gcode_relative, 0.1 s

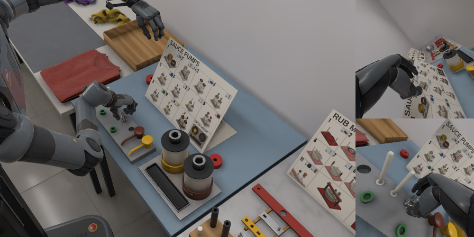R 419 214 930, 0 0 -100, 93 37 0, 42, tips 16 17 124, 26 76 125, 6 76 124, -13 40 67. L 595 315 1204, 18 -32 -93, -46 81 -37, 34, tips 16 -21 124, 26 -72 125, 6 -72 125, -13 -40 66. Base. Camera 295 -784 1967, 23 63 -74, 94 -35 0

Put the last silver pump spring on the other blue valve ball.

T1 G91 G1 X0.0 Y0.0 Z0.0 A0.0 B0.0 C0.0 S30.5
